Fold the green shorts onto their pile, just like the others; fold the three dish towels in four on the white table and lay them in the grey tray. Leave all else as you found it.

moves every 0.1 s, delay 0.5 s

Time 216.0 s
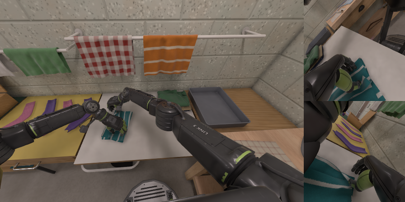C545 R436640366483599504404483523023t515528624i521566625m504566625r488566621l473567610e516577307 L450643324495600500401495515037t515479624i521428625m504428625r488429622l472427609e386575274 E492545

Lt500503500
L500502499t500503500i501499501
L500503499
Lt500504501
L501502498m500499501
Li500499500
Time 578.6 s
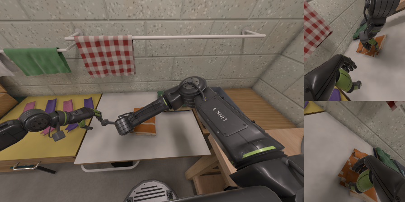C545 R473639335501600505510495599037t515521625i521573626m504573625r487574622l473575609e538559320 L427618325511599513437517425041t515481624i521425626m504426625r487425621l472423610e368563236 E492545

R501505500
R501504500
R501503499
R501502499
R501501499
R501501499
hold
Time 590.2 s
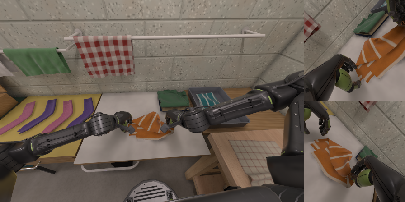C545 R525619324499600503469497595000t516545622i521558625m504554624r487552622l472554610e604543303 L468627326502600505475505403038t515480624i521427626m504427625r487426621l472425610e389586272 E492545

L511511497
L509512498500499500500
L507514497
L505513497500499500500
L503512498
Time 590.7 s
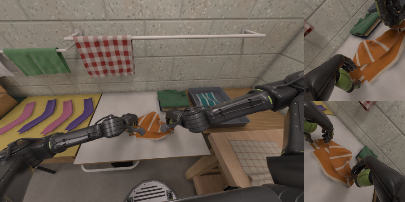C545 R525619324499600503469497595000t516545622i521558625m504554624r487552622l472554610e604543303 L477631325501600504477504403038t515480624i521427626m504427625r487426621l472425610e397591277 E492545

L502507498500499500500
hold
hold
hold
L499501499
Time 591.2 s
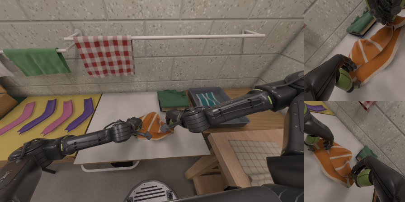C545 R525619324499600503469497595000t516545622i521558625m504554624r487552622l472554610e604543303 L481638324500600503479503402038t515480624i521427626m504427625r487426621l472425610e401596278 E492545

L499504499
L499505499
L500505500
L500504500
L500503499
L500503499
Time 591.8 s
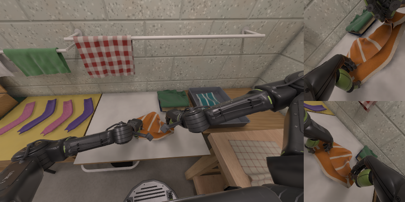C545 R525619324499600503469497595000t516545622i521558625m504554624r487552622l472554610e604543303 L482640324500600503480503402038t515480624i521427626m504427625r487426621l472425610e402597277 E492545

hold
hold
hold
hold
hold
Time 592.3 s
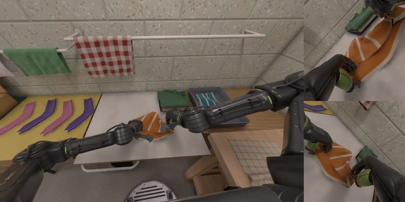C545 R525619324499600503469497595000t516545622i521558625m504554624r487552622l472554610e604543303 L482643324500600503480503402038t515480624i521427626m504427625r487426621l472425610e402598277 E492545

Lt500499500
hold
L499501498i499500499m501500500
hold
Lt501499500
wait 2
Lt500496500m499501500r500506500l500505500
L500501499499500500500t501488498i501504500m499503499
L500502498t501481496i500508499m500505499
L499501498t502482495i500509499m500506499r500502500l500502500
L499501497t501488496i500508498m500506499r500503500l500503500
Lt500493498i500507499m500505500r500504500l500504500
L499501497t500498500r500504500l500504500
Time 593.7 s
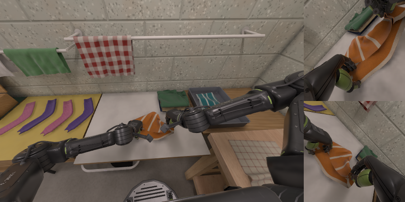C545 R525619324499600503469497595000t516545622i521558625m504554624r487552622l472554610e604543303 L482643324500600503480503402037t515479624i520427625m504427625r487427621l472426610e402598277 E492545

L499501498t499501502i500502501r500503500l501504500
Lt499505503i500500501r500503500l501504500
Lt499506503i500499501r500503500
L499502498t500505502m500500501
Lt500507502i500497501m500499501r500499500l500498500
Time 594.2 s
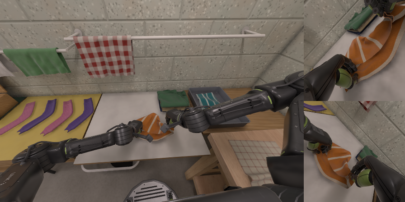C545 R525619324499600503469497595000t516545622i521558625m504554624r487552622l472554610e604543303 L482644324500600503480503402008t517458619i521436623m504434624r487433621l472431610e402598276 E492545

L499502497t499508502i500498501m500500501r500498500
Lt499508502r500497500l500497500
L499502497t500502501m500499501r500503500l500503500
Lt500494499i500502500m500501500
L499502497t501487496i500506498m500503499
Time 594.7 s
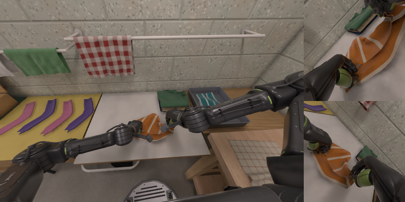C545 R525619324499600503469497595000t516545622i521558625m504554624r487552622l472554610e604543303 L482644324501600503480503402008t516461622i521439624m504437624r488439621l473437610e402598276 E492545

Lt501487496
Lt501489496i500507498m500504499r500501500l500501500
L499501498t501492497
L499501497r500501500l500502500
Lt501492497i500506498m500502500r500502500
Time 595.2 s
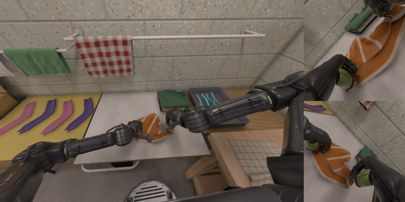C545 R525619324499600503469497595000t516545622i521558625m504554624r487552622l472554610e604543303 L482643323500600503480503402012t515464623i521438625m504436625r487439621l473437610e402598276 E492545

Li500507498m500503500
L499502497t501491497m500503499l500501500
Lr500501500
L499502497t501491496i499508498m500503499l500501500
Lt501491496r500501500l500501500
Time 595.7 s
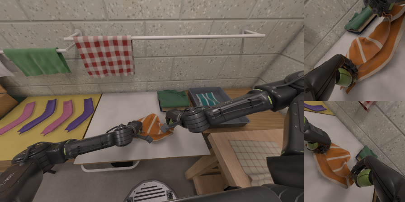C545 R525619324499600503469497595000t516545622i521558625m504554624r487552622l472554610e604543303 L482644323500600503480503402000t516455621i521441624m504440624r488441621l473440610e402598276 E492545

hold
L499502498t501490496i500509497r500501500l500501500
Lm500503499
hold
L499501498r500501500l500501500
hold
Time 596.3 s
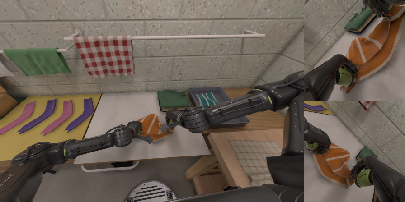C545 R525619324499600503469497595000t516545622i521558625m504554624r487552622l472554610e604543303 L482643322501600503480503402000t516455621i521441625m504442624r488444621l473442610e402599276 E492545

hold
L499499498
L499495498
L498491499
L498488499
L498485499
L497484499
L497485499t501490496
L498487499
L499492499i499510497
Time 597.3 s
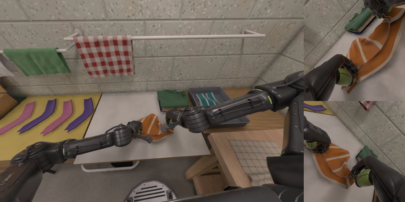C545 R525619324499600503469497595000t516545622i521558625m504554624r487552622l472554610e604543303 L481642322500600502480502402000t516455621i521441625m504443623r488445621l473443610e401598276 E492545

hold
Lt501489495l500501500
Lm500502500r500501500
hold
hold
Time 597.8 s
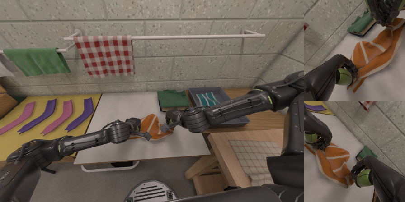C545 R525619324499600503469497595000t516545622i521558625m504554624r487552622l472554610e604543303 L480635322500600502479502402000t516454621i521441625m504444623r488445621l473443610e400595277 E492545

hold
hold
R499494503500502500500 L498493499
R498489506500504500500 L496486499
R498486508500504500500 L494482500
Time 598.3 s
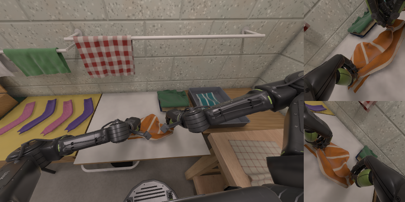C545 R525619324499600503469497595000t516545622i521558625m504554624r487552622l472554610e604543303 L480634322500600502480502402000t516454622i521441625m504445624r488446621l473444610e400595278 E492545

R498486508500505500500 L493481500
R498485508500506500500 L493480500e494487504
R497483507500506500500 L493479500
R497482507501506500500 L493478501
R496482507501506500500 L493477501
R496480507501506500500e491486502 L493476501501500500500
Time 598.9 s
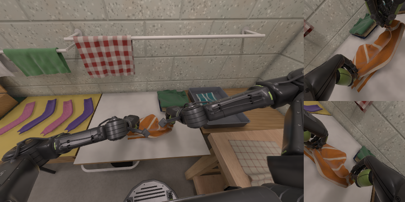C545 R524615327499600503474497597000t516545622i521558625m504554624r487552622l472554610e603541303 L479629322500600502480502402000t516454622i521441625m504445624r488446621l473444610e399593278 E492545

R495479506500506500500 L492476501
R495479506501507500500 L492475502
R495478506501507500500 L492474502
R495477506501507500500 L492474503501500500500
R495476506501507499500 L492474504501499499500
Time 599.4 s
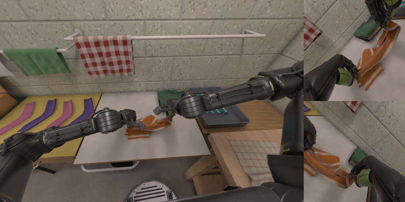C545 R523607331499600504484496599000t516545622i521558625m504554624r487552622l472554610e601536304 L475618323500600502479502402000t516454622i521441625m504445624r488446621l473444610e396587280 E492545

R494476505501507499500 L492472505501498499500e495483503
R494475506502508500500 L492472506501498500500
R494475505502508500500e488484500 L492472507501498500500
R494475505501507500500e488484499 L492472507502498500500
R494475505501507500500e488485499 L492472507
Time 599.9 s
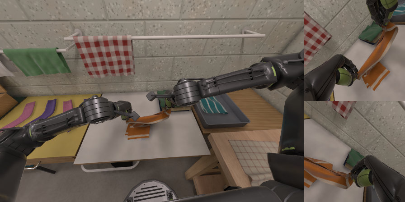C545 R520595335500600505498495600000t516545622i521558625m504554624r487552622l472554610e596529305 L471604325501600504480504402000t516454622i521441625m504445624r488446621l473444610e394580281 E492545

R495475504502507500500 L493472507501498500500
R495475504502507499500 L493471507501498500500
R495475504501507500500 L493471506502499500500
R495475504501507500500 L494471505502499500500
R496475504501506500500 L494472504502499500500
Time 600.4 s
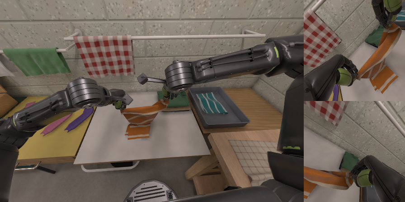C545 R517582338501600507512493599000t516545622i521558625m504554624r487552622l472554610e590521305 L467590329501600507483507402000t516454622i521441625m504445624r488446621l473444610e392571283 E492545

R496475504502506499500 L495472504501499500500
R496475504502506499500 L494472504501499499500
R495475503501506500500e487486496 L494471504502499500500
R495476503501506500500 L495472504502499500500
R496477503502506499500 L496473503
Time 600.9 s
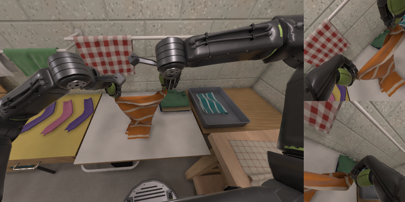C545 R515570341502600509524491597000t516545622i521558625m504554624r487552622l472554610e584514304 L463576333501600509486509401000t516454622i521441625m504445624r488446621l473444610e393564285 E492545

R497477503502506499500e493495499 L496474503501499500500e499480499
R497477503502506500500e488491496 L496474503502499500500e496475496
R496478502501505499500e487488494 L496474503502499500500e498479497
R496478502501505499500e486485492 L496475502502500500500
R496479502501505500500e487484490 L496476502502500500500
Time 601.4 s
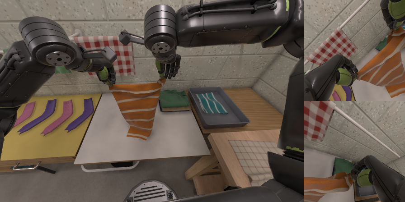C545 R512557344504599511535488593000t516545622i521558625m504554624r487552622l472554610e578508302 L460560336501599512487512401000t516454622i521441625m504445624r488446621l473444610e394556287 E492545

R497481502502504500500e488487491 L497477502
R498481501502504499500e489491493 L498478502501500499500
R498482501501504499500e488490492 L498479502502499500500
R498483501501504500500e488488489 L498480501502499500500e501485497
R498484500501503500500e489490491 L498481501e499482494
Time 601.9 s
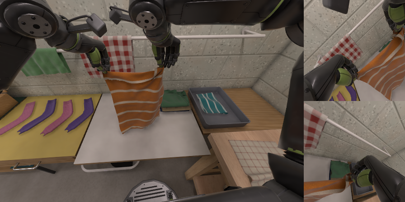C545 R510545346507599513544486588000t516545622i521558625m504554624r487552622l472554610e571502300 L457547338501599514488514402000t516454622i521441625m504445624r488446621l473444610e393545286 E492545

R499485500501503500500 L498484500501500500500e500486496
R499490499 L500490500
L501496500
hold
hold
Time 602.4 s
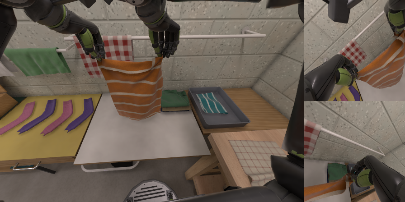C545 R509536347508599514551483585000t516545622i521558625m504554624r487552622l472554610e565495294 L456536340502599517489517402000t516454622i521441625m504445624r488446621l473444610e395538286 E492545

R502499499
hold
L502499498
L502498498
hold
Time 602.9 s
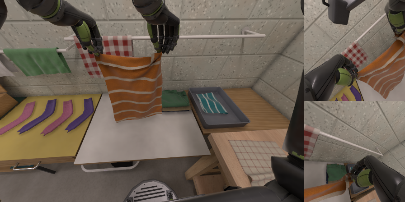C545 R508533347509599515552483584000t516545622i521558625m504554624r487552622l472554610e563493293 L455533340502599517489517402000t516454622i521441625m504445624r488446621l473444610e395535285 E492545

hold
hold
hold
hold
hold
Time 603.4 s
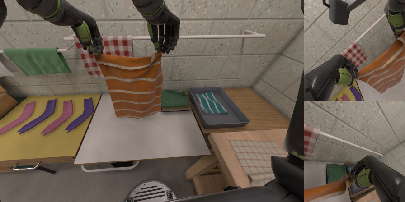C545 R508533347509599515552483584000t516545622i521558625m504554624r487552622l472554610e563493293 L455533340502598517489517402000t516454622i521441625m504445624r488446621l473444610e395535285 E492545

hold
hold
hold
hold
hold
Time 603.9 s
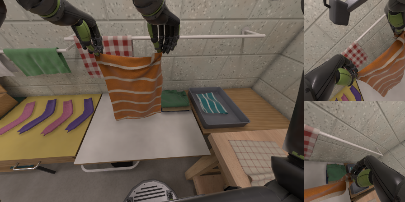C545 R508533347509599515552483584000t516545622i521558625m504554624r487552622l472554610e563493293 L455533340502598517489517402000t516454622i521441625m504445624r488446621l473444610e395535285 E492545

hold
hold
hold
hold
hold
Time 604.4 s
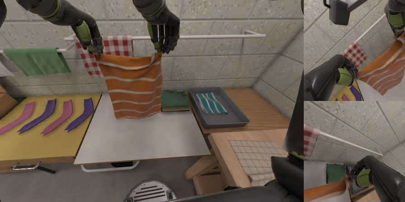C545 R508533347509599515552483584000t516545622i521558625m504554624r487552622l472554610e563493293 L455533340502598517489517402000t516454622i521441625m504445624r488446621l473444610e395535285 E492545

B497503498
B489512492
L500499497 B478523485
R496497493 B469533479
R494496491501500499500 B463539475
B461542473
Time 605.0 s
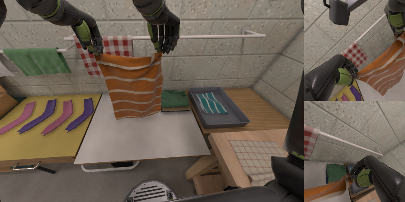C545 R508533347509599515552483584000t516545622i521558625m504554624r487552622l472554610e563493293 L455533340502598517489517402000t516454622i521441625m504445624r488446621l473444610e395535285 E492545

B462541474
B466536476
B474527482
B484517489
R505500503
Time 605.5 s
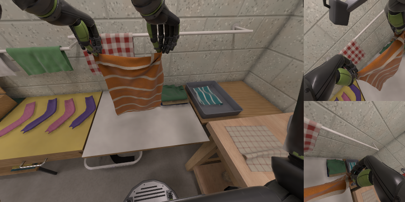C545 R508532346509598515552482584000t516545622i521558625m504554624r487552622l472554610e564493295 L455532339502598518490518402000t516454622i521441625m504445624r488446621l473444610e395535285 E492545

hold
hold
hold
hold
hold
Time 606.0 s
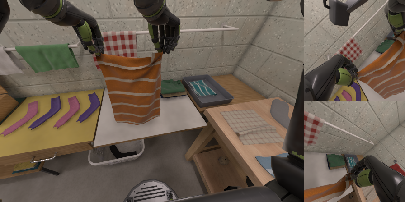C544 R509533348509598515552482583000t516545622i521558625m504554624r487552622l472554610e565494295 L456533341502598518489518402000t516454622i521441625m504445624r488446621l473444610e397535287 E492545

hold
hold
hold
hold
hold
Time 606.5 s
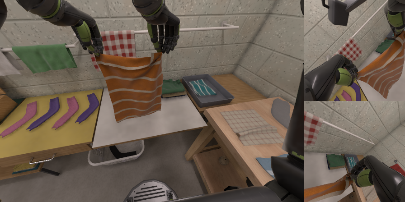C545 R508533347509599514552483584000t516545622i521558625m504554624r487552622l472554610e562493292 L455533340502599517489517402000t516454622i521441625m504445624r488446621l473444610e394535284 E492545

hold
hold
hold
hold
hold
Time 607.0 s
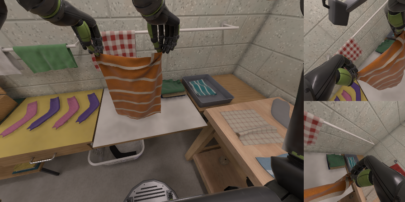C545 R508533347509599515552483584000t516545622i521558625m504554624r487552622l472554610e563493293 L455533340502598517489517402000t516454622i521441625m504445624r488446621l473444610e395535285 E492545

R501499499
hold
hold
hold
hold
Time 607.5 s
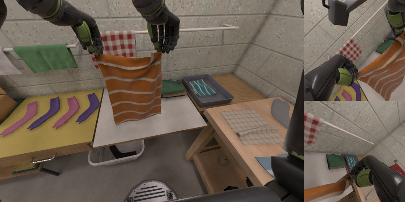C545 R508533347509598515552483584000t516545622i521558625m504554624r487552622l472554610e563493293 L456533340502598517489517402000t516454622i521441625m504445624r488446621l473444610e395535285 E492545

hold
hold
hold
hold
hold
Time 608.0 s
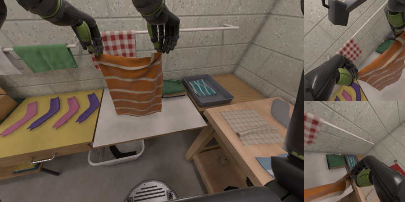C545 R508533347509598515552483584000t516545622i521558625m504554624r487552622l472554610e563493293 L456533340502598517489517402000t516454622i521441625m504445624r488446621l473444610e395535285 E492545

hold
hold
hold
hold
hold
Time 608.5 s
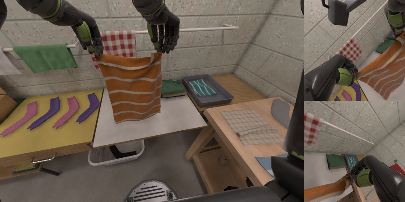C545 R508533347509598515552483584000t516545622i521558625m504554624r487552622l472554610e563493293 L455533340502598517489517402000t516454622i521441625m504445624r488446621l473444610e395535285 E492545

hold
hold
R502501499501502502500 L500500499
R503502499501505504500 L500502499500499501500
R503504499501507505500 L499504499
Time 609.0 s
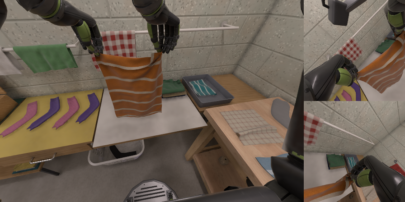C545 R508533347509598515552483584000t516545622i521558625m504554624r487552622l472554610e563493293 L455533340502598517489517402000t516454622i521441625m504445624r488446621l473444610e395535285 E492545

R504505500501507505500 L499504499500498502500
R504505500501507506500 L499504499
R504504499501508506500 L500504499500499501500
R503504499501507505500 L500505499500499501500
R502503499501505504500 L499504499500499501500
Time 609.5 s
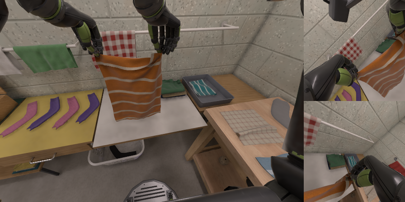C545 R508534347506599515557484581000t516545622i521558625m504554624r487552622l472554610e563494293 L455534340501599517490517402000t516454622i521441625m504445624r488446621l473444610e395535285 E492545

R502502499501503503500 L500501499500499501500
hold
R501499499
hold
hold
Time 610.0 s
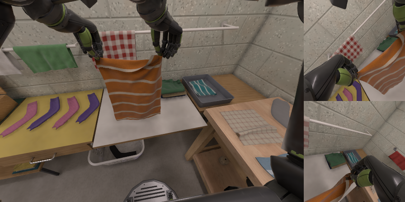C545 R509536348499599517567488573000t516545622i521558625m504554624r487552622l472554610e564495294 L454536340499599517492517402000t516454622i521441625m504445624r488446621l473444610e394536284 E492545

hold
hold
R500499498
hold
hold
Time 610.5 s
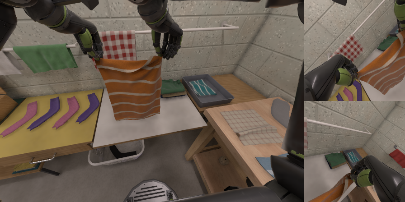C545 R510537348497598517570489571000t516545622i521558625m504554624r487552622l472554610e565495294 L454537340498599517493517402000t516454622i521441625m504445624r488446621l473444610e394536285 E492545

hold
hold
hold
hold
Re498497497 L500499498
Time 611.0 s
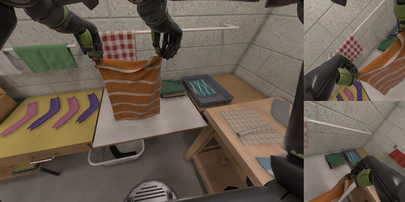C545 R509537348497598517570489571000t516545622i521558625m504554624r487552622l472554610e565495294 L454537340498599517493517402000t516454622i521441625m504445624r488446621l473444610e394536285 E492545

R502498497e497494493 L499499495
R503498486e500490488 L501499485e493493491
R503499480 L503500480e492490489
R501503498500500500500 L500503498e497497496
R498511526 L497511526e503507505
R494529553 L494528553
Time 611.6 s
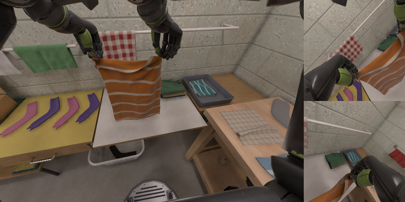C545 R509537348497598517570489571000t516545622i521558625m504554624r487552622l472554610e565494294 L454537340498599517493517402000t516454622i521441625m504445624r488446621l473444610e394536284 E492545

R491545565 L492545565
R492552558 L492552559
R494551545 L494551545
R496547536 L496548536
R496544535 L496545535
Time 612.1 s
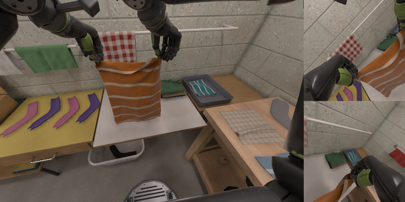C545 R509540352497598517570489571000t516545622i521558625m504554624r487552622l472554610e563493294 L453540344498598517493517402000t516454622i521441625m504445624r488446621l473444610e392535284 E492545

R496542535 L496543535
R496541535e483544520 L496541535
R496537532e482542516 L496537533
R497533528 L496532529
R497526522 L498526522
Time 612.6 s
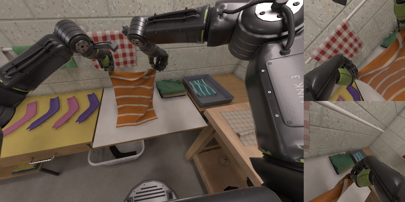C545 R505567378498599516570490571000t516545622i521558625m504554624r487552622l472554610e554511308 L449567370498599516493516402000t516454622i521441625m504445624r488446621l473444610e396550288 E492545

R498519516 L499520516
R499513511 L499514511
R500509507 L500509508
R500505503 L500504504
hold
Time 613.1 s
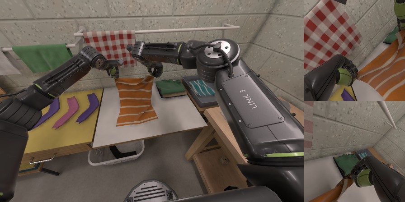C545 R503588395498599516570490571000t516545622i521558625m504554624r487552622l472554610e544531316 L447588387498599516493516402000t516454622i521441625m504445624r488446621l473444610e403560292 E492545

L501499499
hold
R502498499
hold
hold
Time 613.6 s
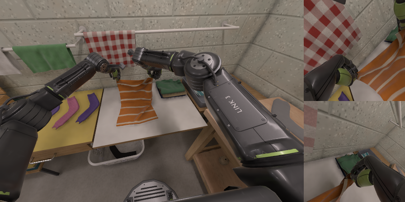C545 R502594401498599517570490571000t516545622i521558625m504554624r487552622l472554610e538539317 L446594393498599517493517402000t516454622i521441625m504445624r488446621l473444610e407563295 E492545

hold
R501499498
R501502496 L501501497
R502509493 L502508494500500501500
R503515491 L502514490
R503517488 L503516488
R503517484 L503515485
